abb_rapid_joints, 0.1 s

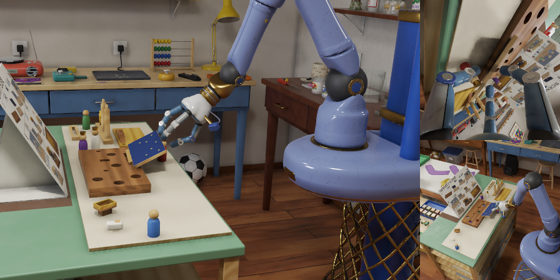R joints 1 25 -27 137 138 34 -152, 519 -152 97, 71 -7 -70, 70 -3 72, 42, tips 0 -29 147, 25 14 147, -25 14 147. Torso joints 506. Base. Camera 867 1225 521, -31 -90 -29, -95 31 4
MoveAbsJ [1.4,25.1,-26.5,137.0,138.1,33.6,-151.8], vmax, fine, tool0;
g_MoveTo 41.6;
Set_thumb [0.0,-28.9,147.1];
Set_index [24.8,14.3,147.0];
Set_middle [-24.9,14.4,146.7];
Set_torso [506.4];
Set_base [0.0,0.0,0.0];

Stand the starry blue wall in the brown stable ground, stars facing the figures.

MoveAbsJ [1.1,27.1,-26.1,134.9,138.6,33.5,-151.0], vmax, fine, tool0;
Set_thumb [0.0,-28.0,146.9];
Set_index [24.9,14.4,147.0];
Set_middle [-25.3,14.5,147.0];
Set_base [-0.2,0.2,0.0];
